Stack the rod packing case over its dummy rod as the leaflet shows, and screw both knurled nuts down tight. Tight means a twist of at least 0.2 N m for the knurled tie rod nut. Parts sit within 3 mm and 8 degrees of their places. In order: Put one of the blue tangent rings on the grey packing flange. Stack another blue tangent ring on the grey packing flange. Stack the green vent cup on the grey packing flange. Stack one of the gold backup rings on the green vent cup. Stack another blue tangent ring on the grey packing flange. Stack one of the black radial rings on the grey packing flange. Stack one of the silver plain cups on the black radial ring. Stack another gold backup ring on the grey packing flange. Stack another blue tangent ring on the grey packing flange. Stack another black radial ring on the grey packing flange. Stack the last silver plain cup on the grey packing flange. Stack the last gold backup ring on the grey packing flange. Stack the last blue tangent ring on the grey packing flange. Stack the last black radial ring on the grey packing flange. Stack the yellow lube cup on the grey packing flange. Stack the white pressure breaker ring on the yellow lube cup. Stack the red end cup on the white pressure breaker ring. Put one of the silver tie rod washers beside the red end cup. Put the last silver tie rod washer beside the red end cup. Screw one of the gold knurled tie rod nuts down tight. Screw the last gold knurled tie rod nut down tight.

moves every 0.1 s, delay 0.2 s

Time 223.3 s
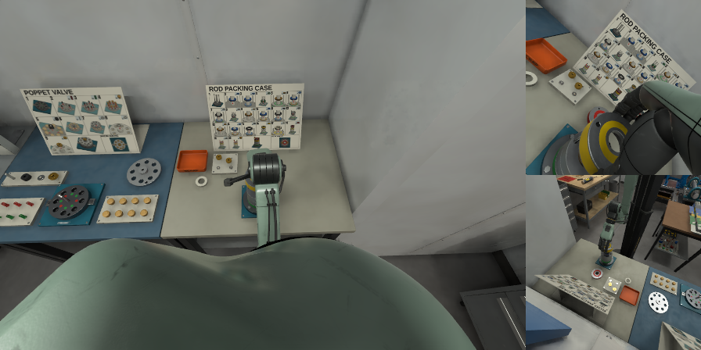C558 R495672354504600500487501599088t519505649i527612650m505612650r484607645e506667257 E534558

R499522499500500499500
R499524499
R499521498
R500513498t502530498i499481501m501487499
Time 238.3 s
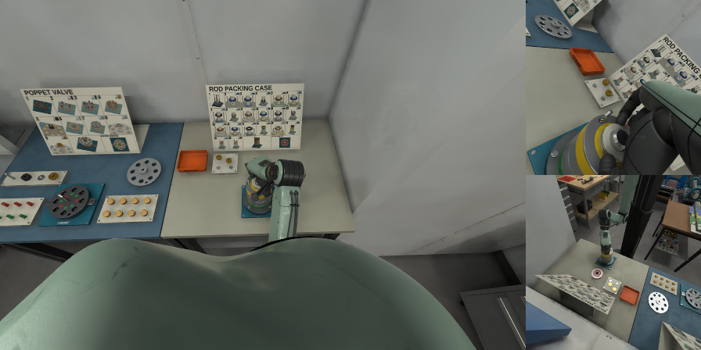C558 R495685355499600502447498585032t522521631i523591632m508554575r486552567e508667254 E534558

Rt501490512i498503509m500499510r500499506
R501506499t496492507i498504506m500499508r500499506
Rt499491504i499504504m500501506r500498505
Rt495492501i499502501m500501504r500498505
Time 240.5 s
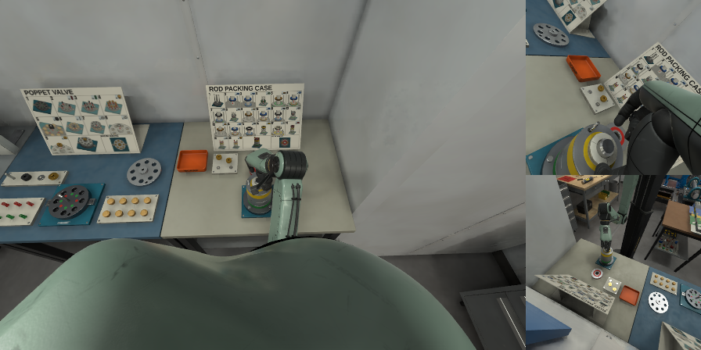C558 R495675354499600502447498585043t519514643i520599645m508553590r486549580e509667259 E534558

Rt499480502i507518501m498563545r498562559
Rm499556523r498574534
Rt501493499r500543508
Rm500516500r500519498
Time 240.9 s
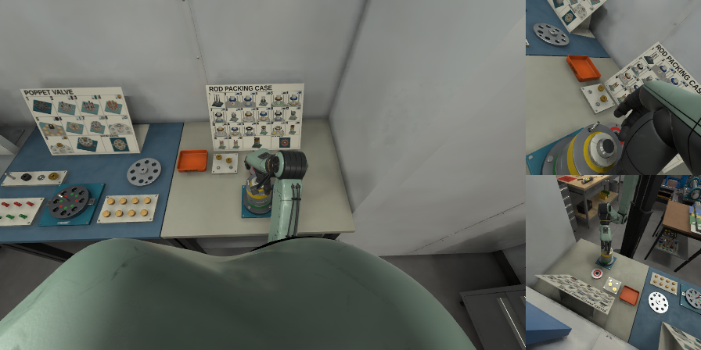C558 R495675354499600502447498585103t519491648i526624649m505601649r484591645e509667259 E534558

Rr500508499
R500499502500501500500t500503501i500497501m500503500r500504499
R500496508500503500500
R499492516500507500500
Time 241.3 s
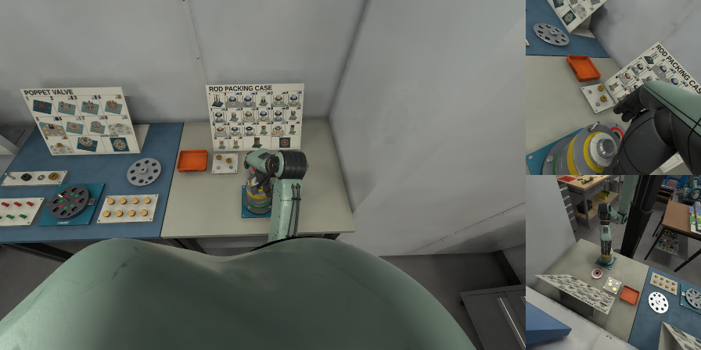C558 R495675355499600502447498585115t520487647i528625649m505625650r484624646e509667260 E534558

R499489526500511500500
R499490535499515500500
R498494544499519500500
R498503549500521499500
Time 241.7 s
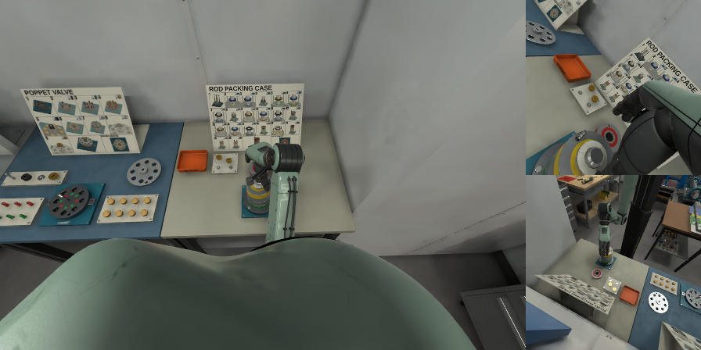C558 R495672363499600501459498591114t520490648i528623650m505623650r484623645e508665269 E534558

R499515548501522499500
R500527541501523500500
R500538532501523500500
R500546524501522499500
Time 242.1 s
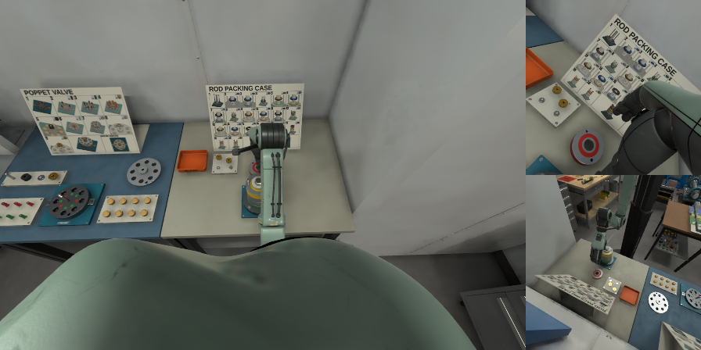C558 R494675384500600500490500599114t520490648i528623650m505623650r484623645e505661280 E534558

R500552516502522499500
R500551510502520500500
R501545506501517500500
R501536504501514499500
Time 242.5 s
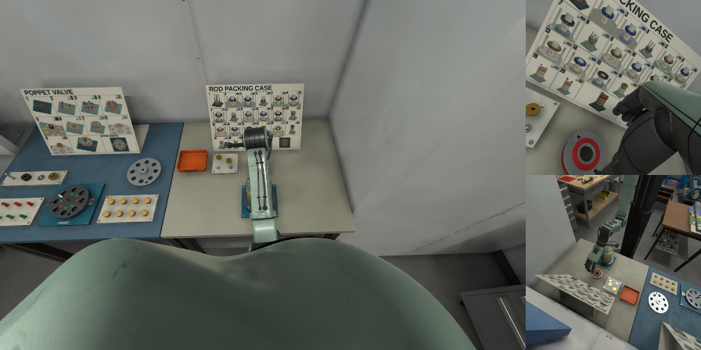C558 R494696393500600499524501597114t520490648i528623650m505623650r484623645e502661281 E534558

R501525502501510499500
R500515501501505500500
hold
R500502499
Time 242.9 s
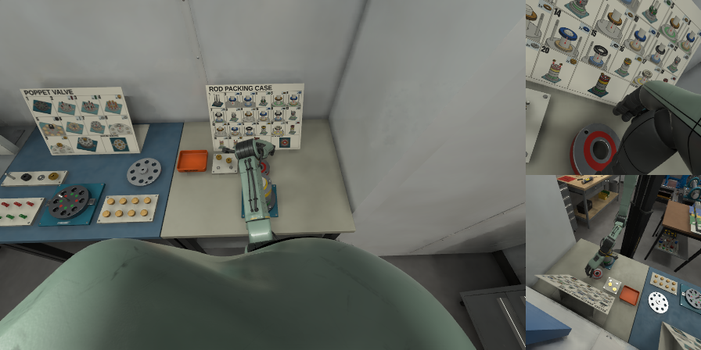C558 R495709395500600500541500591114t520490648i528623650m505623650r484623645e500660281 E534558

hold
hold
R500503500
R500507500
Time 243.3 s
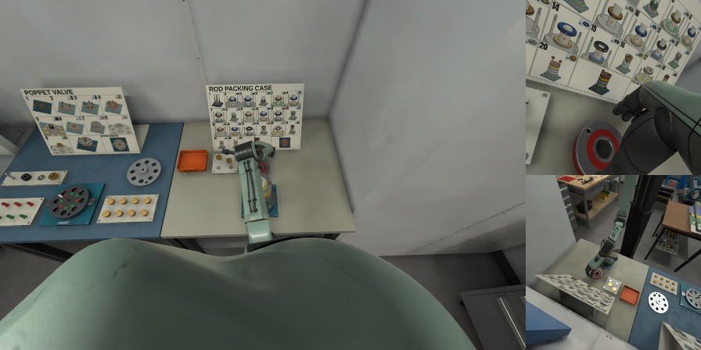C558 R494710395500600500541500591114t520490648i528623650m505623650r484623645e500660281 E534558

R500513500
R500516500
R500514500
R500510499
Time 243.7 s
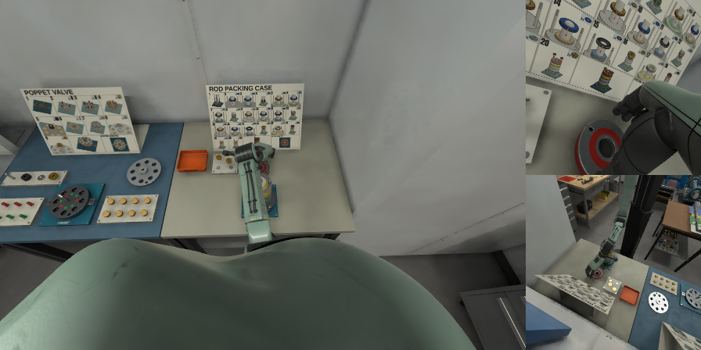C558 R494715395500600500541500591114t520490648i528623650m505623650r484623645e500660281 E534558

R500505499
hold
hold
Rt500501500i500499500m500499500r500498500
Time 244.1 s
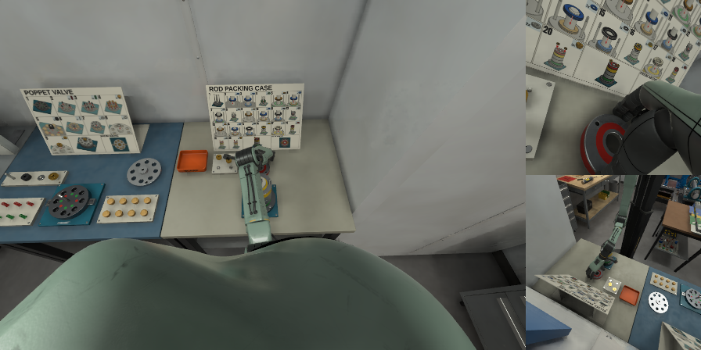C558 R494718395500600500541500591114t520490648i528623650m505623650r484623645e500661281 E534558

Rt500505500i500496500m500495500r500495500
R500501500t500508500i500493500m500492500r500492500
Rt500510500i500491500m500489500r500490500
Rt499510500i500490500m500488500r500489500
Rt499510500i500490500m500488500r500489500
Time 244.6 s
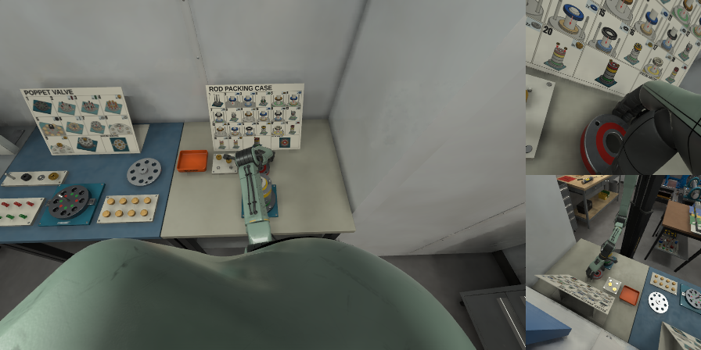C558 R494718395500600500541500591104t520495649i527618650m505619650r484618645e500661281 E534558

Rt500502500i500501500m500499500r500496500
Rt501514501i499496501m500499500
Rt501527500i499488501m500495500
Rt502536498i499481500m500491500
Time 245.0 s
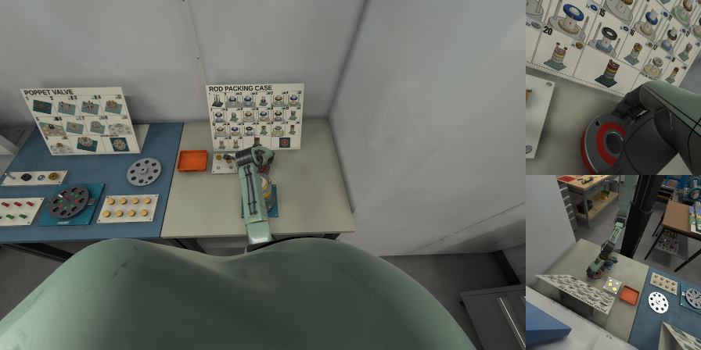C558 R494718395500600501541499591091t519500648i528611650m505611650r484606645e500661281 E534558

Rt501533498
Rt501533497i500480500m501489499r500499500
Rm501489500
hold
hold
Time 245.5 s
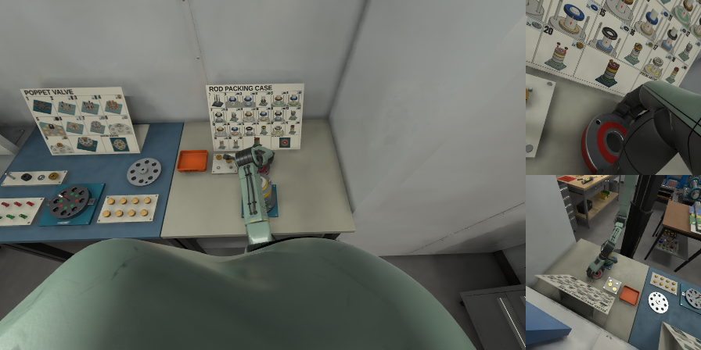C558 R494718395500600500541499591088t520504649i528611650m505612649r484606645e500661281 E534558

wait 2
R500497500
R500492500
R500487500
R501484500
R500482500
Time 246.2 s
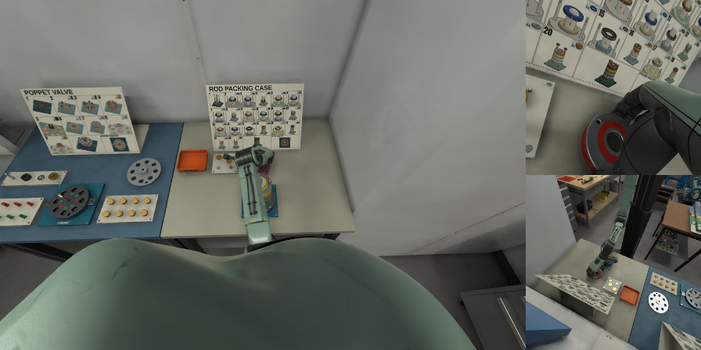C558 R494717395500600500541500591088t520505649i528612650m505613650r484606645e500661280 E534558

R499483501
R499489501
Rt502532498
hold
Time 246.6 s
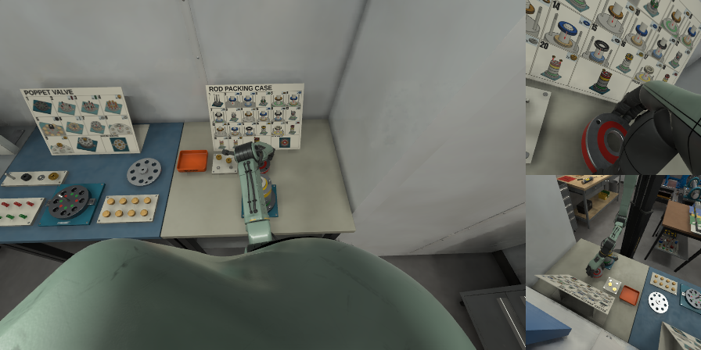C558 R494710395500600500541500591088t520505649i528612650m505613650r484606645e500660281 E534558

hold
R501494498500499500500
R501489497500497500500
R501482495500495500500
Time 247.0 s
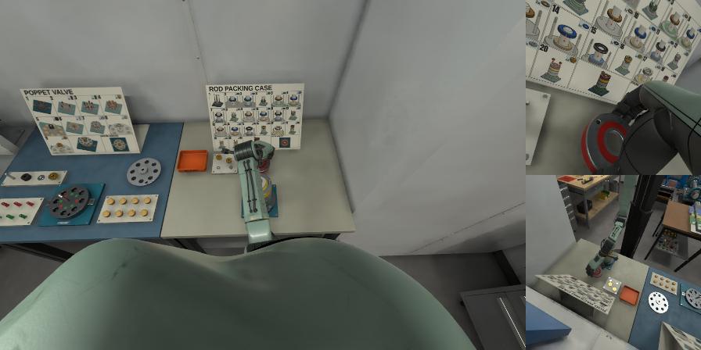C558 R494709395500600500541500591089t520504649i528612650m505612650r484606645e500660281 E534558

R500475493500492500500
R500467490500490499500
R500460487500488499500
R500457484499486500500
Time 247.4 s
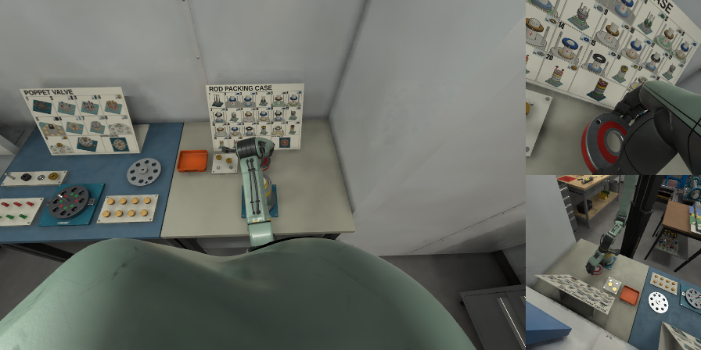C558 R494700393500600500532500595088t520504649i528612650m505612650r484606645e501661279 E534558

R501458480499485500500
R500460475499485500500
R500464470499485500500t503533497i498479500
R500469464499484499500
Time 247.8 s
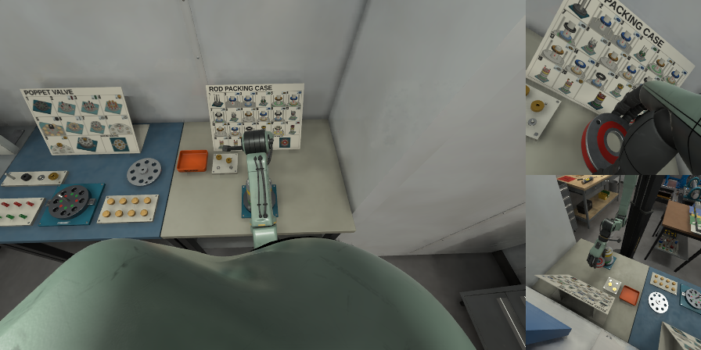C558 R495680383501600501509499600088t520504649i528612650m505612650r484606645e504662276 E534558

R501474459499484499500
R501482458499486500500
R501489460499487500500
R501496466499489500500
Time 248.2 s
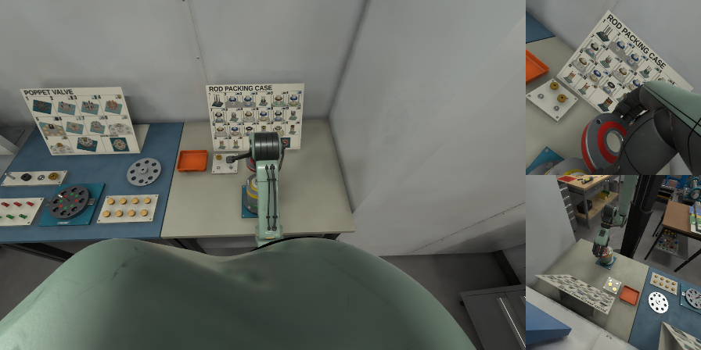C558 R495669366502600502486498599088t521505649i527612650m505612650r484606645e506665268 E534558

R500501473499491500500
R500504482499494500500
R499506490499496500500
R499505496t500532497
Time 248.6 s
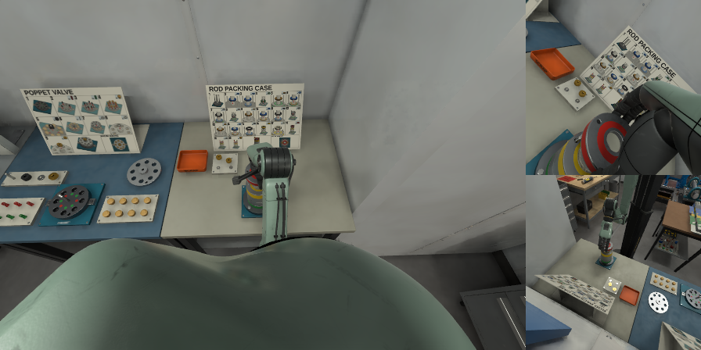C558 R495669354502600502472498596088t521505649i527612650m505612650r484606645e507667259 E534558

R500503499
R500501500
hold
hold
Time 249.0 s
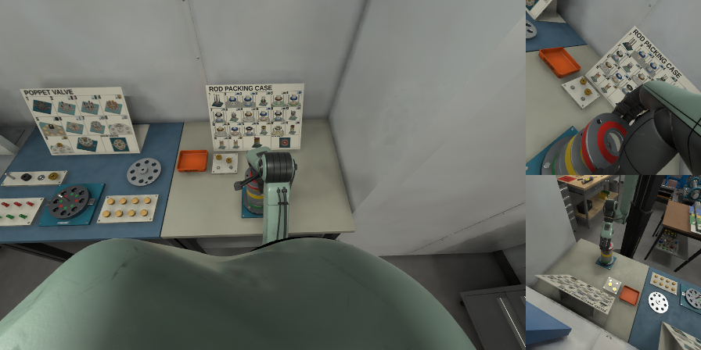C558 R495670353502600502470499595088t521505649i527612650m505612650r484606645e507667258 E534558

R500503501500499500500
R500507502500498499500
R501509501
R500507501
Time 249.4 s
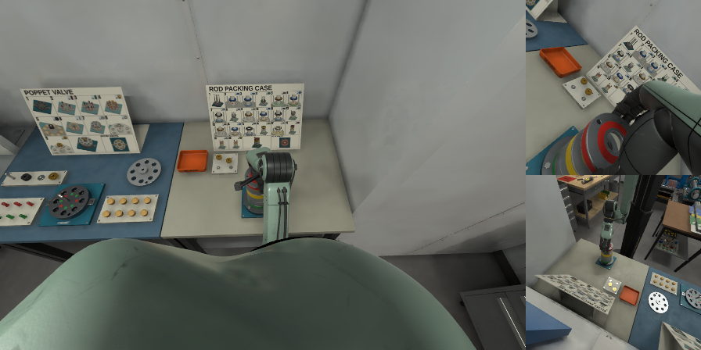C558 R495672354503600501469500595088t521505649i527612650m505612650r484606645e507667257 E534558

R500504500
hold
hold
hold
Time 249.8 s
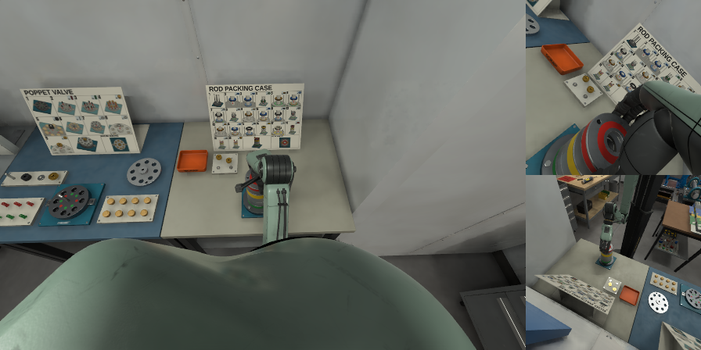C558 R495675354503600501469500595088t521505649i527612650m505612650r484606645e507667256 E534558

R500502500
R500506500501500500500
R499509499
R499511499
R500510500
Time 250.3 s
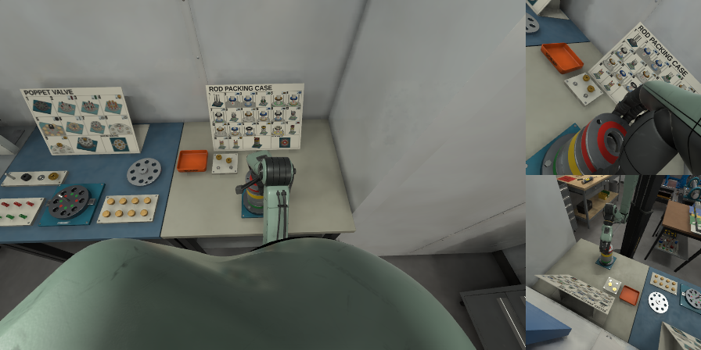C558 R495677354503600502469499595088t521505649i527612650m505612650r484606645e507667254 E534558

R500507500
Rt500532497
hold
R500500500
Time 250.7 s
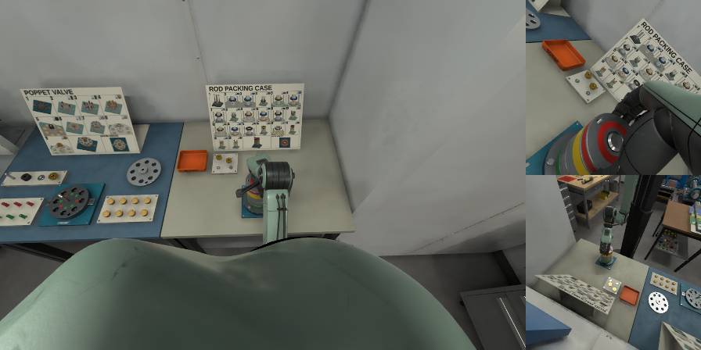C558 R495681354503600502469499595088t520504649i527612650m505612650r484606645e507668252 E534558

hold
Rt500525500i499484501m501491500
Rt500508501i500495501m500497500
Rt500499500i500501500m500501500
Rr500501500
Ri500501500m500501500r500502500
Rt500499500m500501500
Rt500498500i500503500m500503500r500504500
Rt500492500i500506500m500507500r500509500
Rt500490500i499505501m500509500r500511500
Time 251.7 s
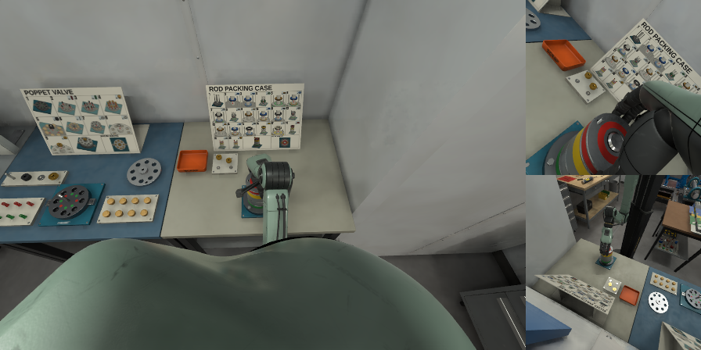C558 R495681354503600502469499595093t520502649i528614650m505614650r484608645e507668252 E534558

Rt500489499i500508499m501509500r500512500
Rr500508500
Ri500503499
Ri500502499m500499500
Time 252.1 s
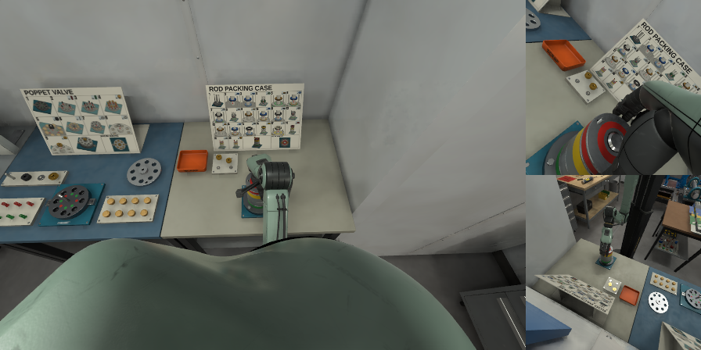C558 R495681354503600502469499595115t520490648i527622650m505625650r484622646e507668252 E534558

R500499500
R500498500i500501500m500498500
R501493500t500501500
R501489501
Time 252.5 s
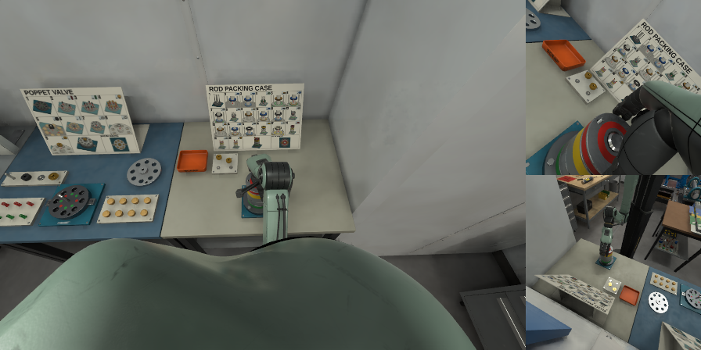C558 R495680354503600502469499595115t520488648i527620651m505625650r484624646e507668252 E534558

R500488500
R500489499
R500492500
hold
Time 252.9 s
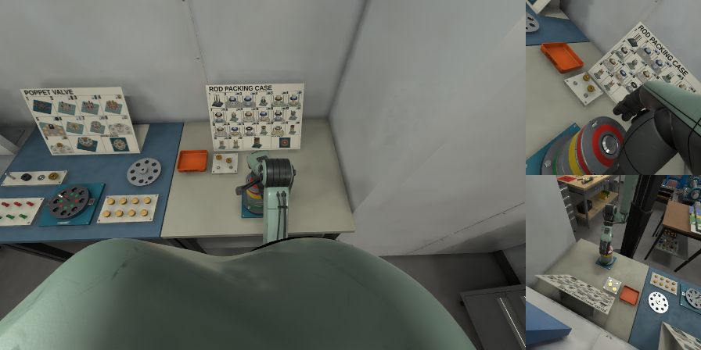C558 R495676354503600502469499595115t520489648i527623650m505624650r484624646e507667255 E534558

hold
hold
Rm500499500
Rt500499500i498501499m500483499r500491501
Ri495501499m500448483r500457494
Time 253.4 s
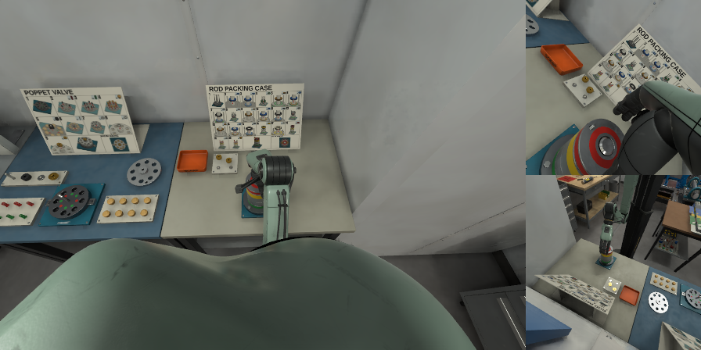C558 R495675354503600502469499595115t520489648i527623650m505624650r484624646e507667255 E534558

Rt500498500i494502499m502434454r501433468
Ri495501499m503452445r502439440
Rm502481460r503469447
hold
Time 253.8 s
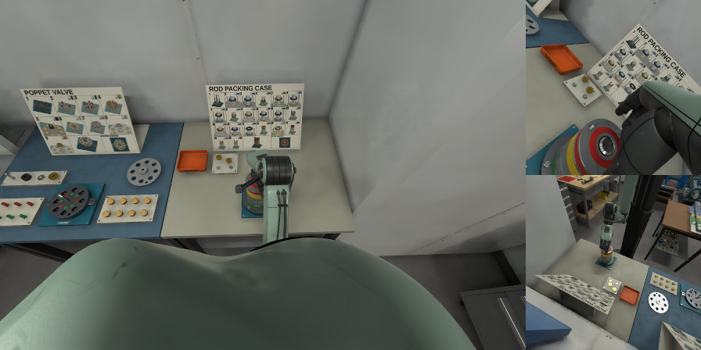C558 R495675354503600502469499595087t520487647i522625648m506561618r484565626e507667255 E534558

Rm500499495r501499491
Rm500500498r500501494
hold
hold
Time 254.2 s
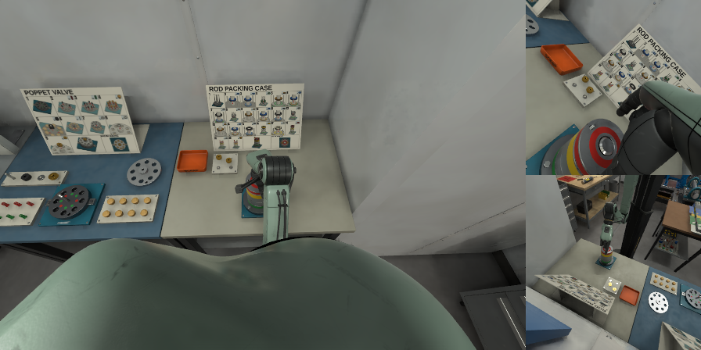C558 R495675354503600502469499595083t520487647i520625648m508552591r487548583e507667255 E534558

hold
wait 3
R495498505500499500500t500501501i499492502
R488496511499497500500t500505501i499488502
R479494518499494500500t500508501i500487501
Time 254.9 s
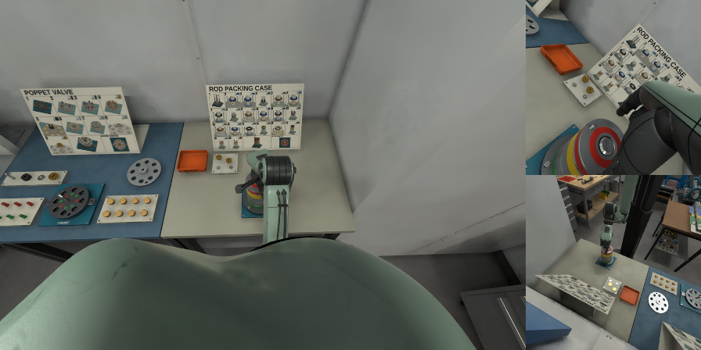C558 R494674355503600502468499595082t520487647i520623649m508553590r487549580e507667257 E534558

R472495526500491500500t500511501i500489500
R465502532500489501500t500510501i500490500
R461511535500488501500t500507499i500490496
R462523534500487501500t499506498i500489490
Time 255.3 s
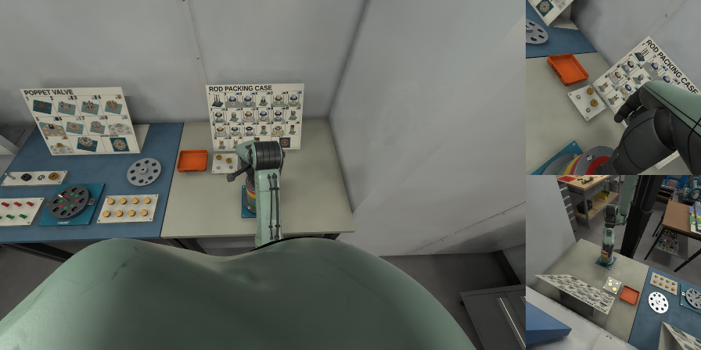C558 R482673365503600501456500590061t520499650i519607650m508553590r487549580e505665269 E534558

R464536531500487502500t505500501i501490485
R467546528501487502500i502491485
R469548527502488502500i502491490
R472542525501489502500i502491496
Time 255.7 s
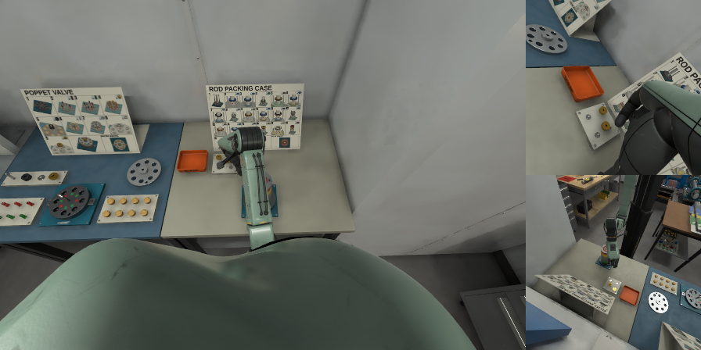C558 R467687379502600499439502579057t519496649i521591634m508553590r487549580e501661280 E534558

R475538523501489502500t501503500i500501500
R476535522502490501500t501516501i501496498m500500497r500500498
R478533521502491501500t500502500i500497500m500500499r500499500
R483527517501492501500t500501499m500500501
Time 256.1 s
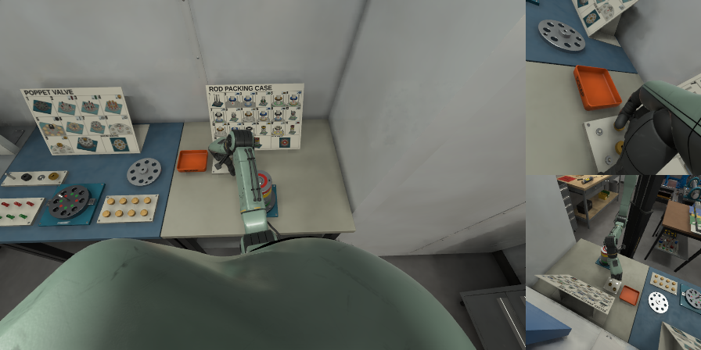C558 R456702389501600499428502569054t520497649i522586631m508553590r487549580e498658287 E534558

R489519512501494501500t500500499i500497501m500500502r500500501
R494510507t500507499m500500501
R498504502t500508500
Rt500507500
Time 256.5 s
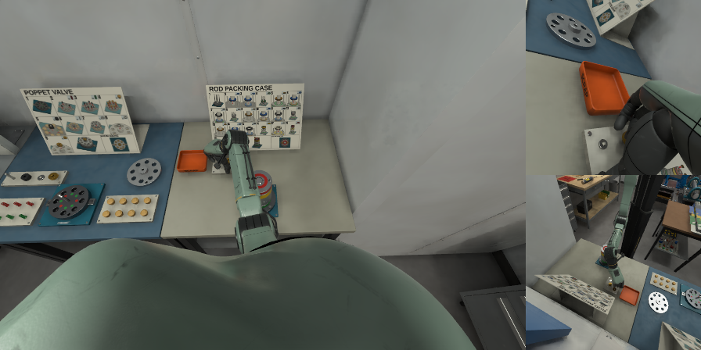C558 R449713396501600499421501561044t520504648i523581631m508553590r487548580e494651297 E534558

Rt500507496
Rt500509489
Rt502511482
Rt502511484
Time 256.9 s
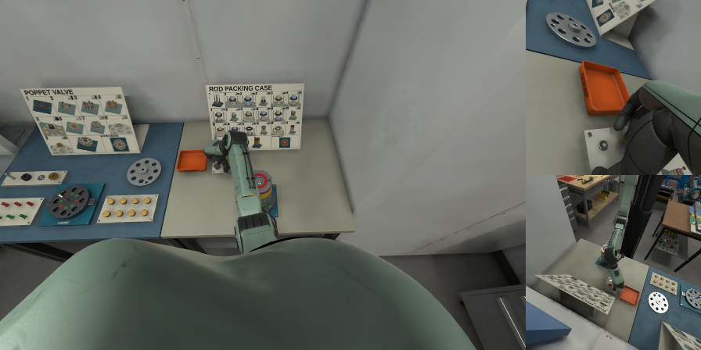C558 R448713396500600500421500561035t520513646i523581631m508552590r487549580e495652297 E534558

Rt502510491
Rt501510497
R500504500t499501502i501495498m500500498r500500499
R500510500t500499500i500499500m501500500r500500501
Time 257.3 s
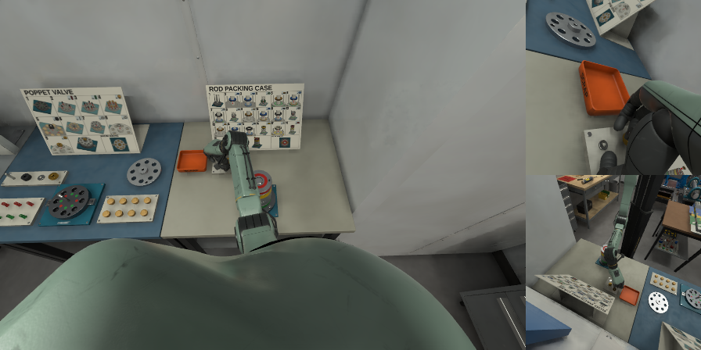C558 R448713396500600500421500561021t522527629i523581631m508552590r487549580e495652297 E534558

R500512500t500501499i500501500m500500501r500500501
R500511500i500501500m500500501r500500501
R500510500t501507497i501495498m500500497r500500497
R500508500t500502500i500501500m500500499r500500499
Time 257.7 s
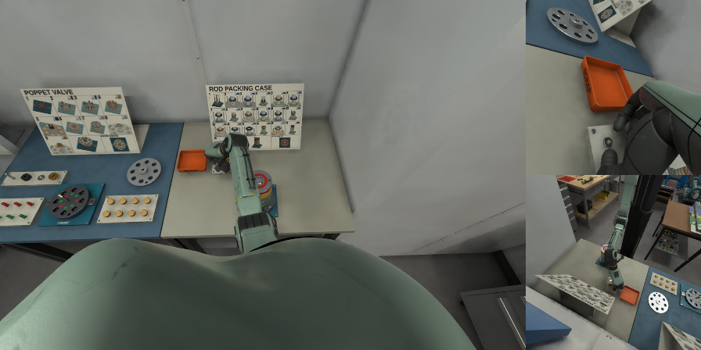C558 R448718396500600500421500561017t522530629i523580630m508552590r487549580e494651297 E534558

Rm500500501
hold
Ri500499501r500500501
Rt500504500i500496501
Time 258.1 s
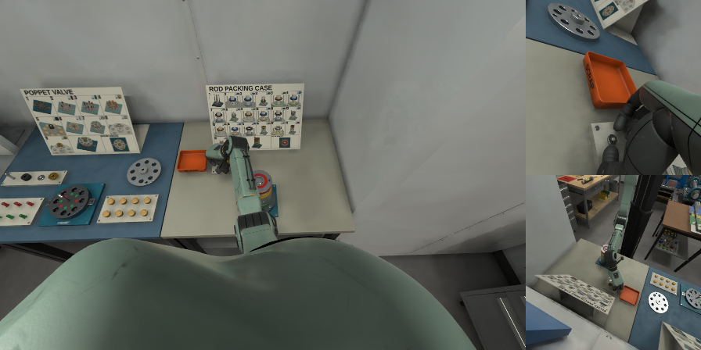C558 R448720396500600500421500561015t522533629i523580630m508552589r487549579e494651298 E534558

Rt500505500i500495500
Ri501495500
Ri501495500
Rt500501500i501495500
Rt500502500i500495500
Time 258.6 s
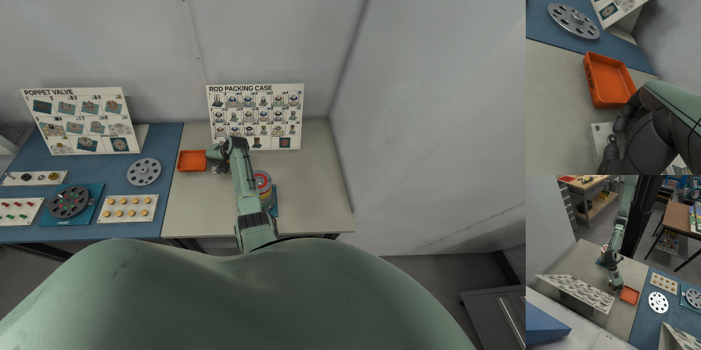C558 R448720396500600500421500561008t522537629i524575631m508552590r487549580e494651298 E534558

Rt500503500i500495500
Rt500503500i500495500
Rt500504500i500500499
Rt500504500i500501500
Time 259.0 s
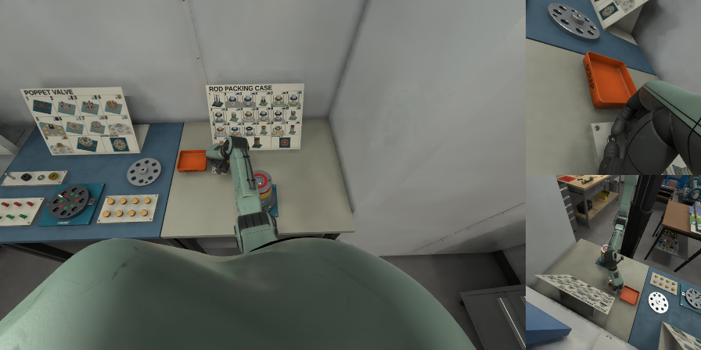C558 R448720396500600500421500561003t522539629i524570631m508552590r487549580e494651298 E534558

Rt500502498i501497498m500500499r500500499
Rt500502498i501494498m500500497r500500497
R501498500m500499496r500500496
R501494500t501504498i501494498m500500496
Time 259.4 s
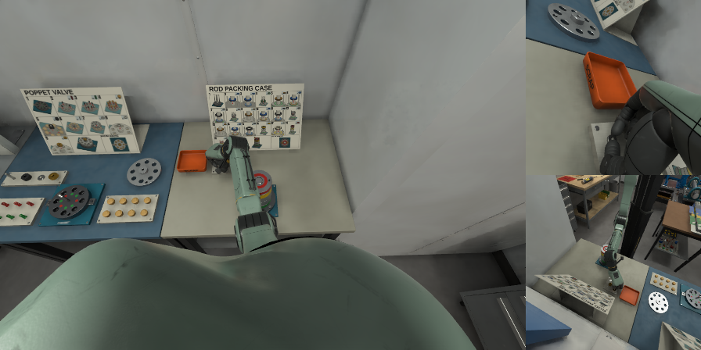C558 R448720396500600500421500562001t522541629i525570631m508552589r487549579e494651298 E534558

R501491500i501493497m500500496r500500497
R502489500t501505498m500500496r500500497
R501490500t501504498i501495497m500500496r500500497
R499491501t501503498i501496498m500500496r500501497
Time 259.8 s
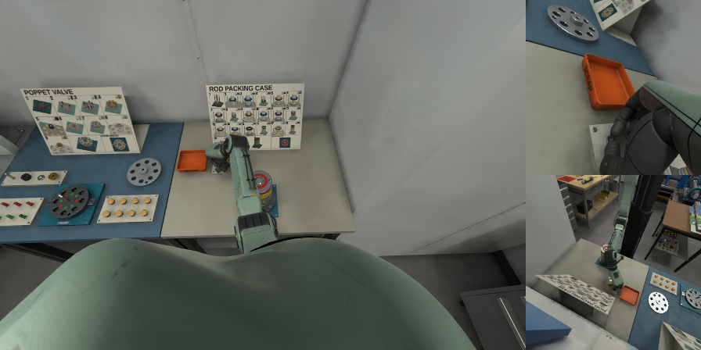C558 R449718396500600500421500562001t522540629i525569631m508552585r487549575e495651297 E534558

R499495500r500501497
Rt500504498m500501498
R500499500r500501499
R500499500
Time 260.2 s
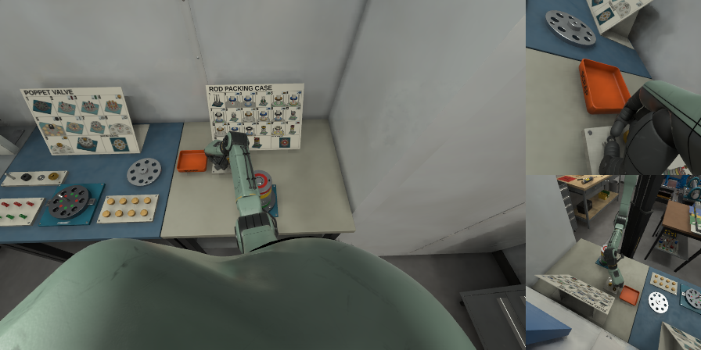C558 R449714396500600500421500561002t523539629i525568631m508552580r487550571e495652297 E534558

hold
hold
R502498498
R504495495500501500500
